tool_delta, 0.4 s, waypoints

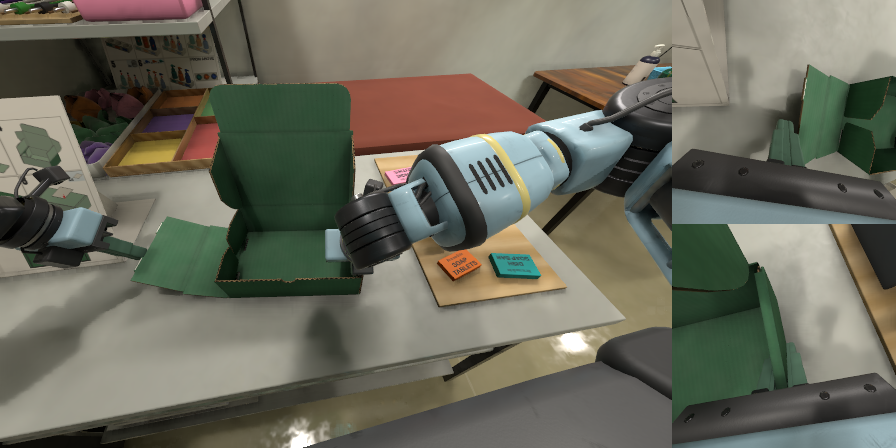R 38 398 279, -2 88 47, 100 0 3, 9. L -356 360 253, 29 91 30, 96 -29 -6, 0. Base. Head -13 48. Camera 423, 0 75 67, 100 0 0

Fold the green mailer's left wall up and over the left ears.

R500500500500501500497 L514555479496500500524 B500500500
